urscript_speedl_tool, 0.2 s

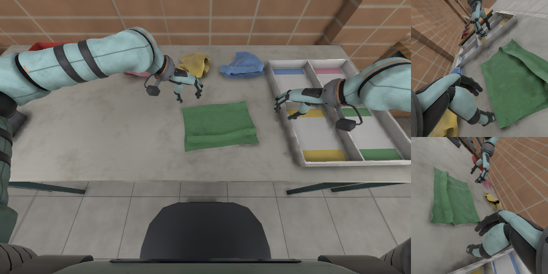R 248 353 266, -3 100 5, -74 -6 67, 31, tips 12 18 105, 18 61 105, 3 61 105. L -56 361 337, 1 100 0, -93 1 -38, 49, tips 12 -9 105, 18 -70 105, 3 -70 105. Base. Head 0 49. Camera 445, 0 89 46, 100 0 0

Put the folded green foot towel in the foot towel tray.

speedl(in_tool([0.137, 0.073, 0.016, 0.02, 0.05, -0.66]), a=5) # right
rq_move(140) # right
set_thumb([-0.001, -0.013, 0.000]) # right
set_index([0.000, 0.010, 0.000]) # right
set_middle([0.000, 0.009, 0.000]) # right
speedl(in_tool([0.006, -0.060, 0.005, 0.01, -0.03, 0.20]), a=5) # left
rq_move(98) # left
set_thumb([0.000, 0.000, 0.000]) # left
set_index([0.000, 0.000, 0.000]) # left
set_middle([0.000, -0.006, 0.000]) # left
set_base([0.000, 0.000, 0.00])
set_head([0.00, 0.00])
